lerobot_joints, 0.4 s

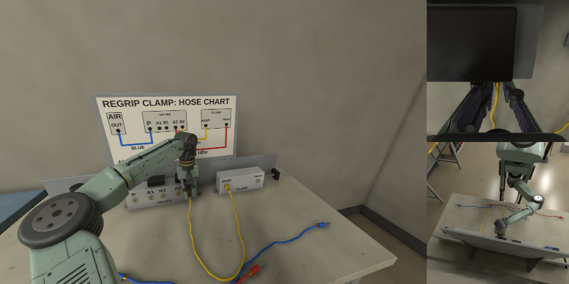R joints -42 106 83 88 -106 -98 -48, 768 -40 63, 0 0 -100, 0 -100 0, 14. Torso joints 579. Base. Camera 247 -22 498, 91 -22 -36, -24 -97 0
{"j1.pos": -41.7, "j2.pos": 106.0, "j3.pos": 82.6, "j4.pos": 87.9, "j5.pos": -106.0, "j6.pos": -97.8, "j7.pos": -48.2, "grip.pos": 12, "t1.pos": 579.0, "forward.pos": 0.0, "left.pos": 0.0, "turn_left.pos": 0.0}

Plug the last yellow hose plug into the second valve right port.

{"j1.pos": -41.8, "j2.pos": 106.0, "j3.pos": 82.4, "j4.pos": 88.0, "j5.pos": -106.0, "j6.pos": -97.9, "j7.pos": -48.2, "grip.pos": 21, "t1.pos": 579.1, "forward.pos": -0.4, "left.pos": 0.1, "turn_left.pos": 0.0}
